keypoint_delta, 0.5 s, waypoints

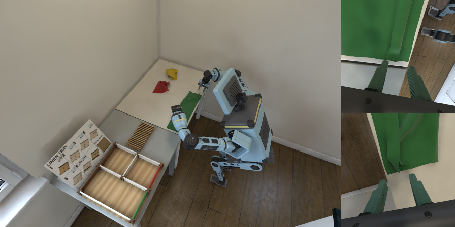R 369 1307 1421, -14 99 6, -90 -15 41, 42. L 124 1316 954, 18 98 -8, 89 -19 -41, 37. Base. Camera 2191, 3 77 64, 100 -4 0

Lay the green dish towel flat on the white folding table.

R473505511538494483528512487 L451521523557461472560495471 B500500500
